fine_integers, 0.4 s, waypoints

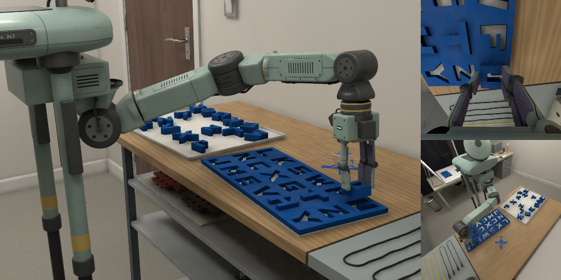R 607 -536 71, -2 -11 -99, 99 -14 -1, 40. Base. Camera -225 -1324 517, 49 82 -30, 86 -51 -2
60712,-53648,7095,23205,20125,-1361,4030,0,0,0

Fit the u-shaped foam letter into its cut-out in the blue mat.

60932,-54964,5652,22699,20374,-1464,3903,3,0,1
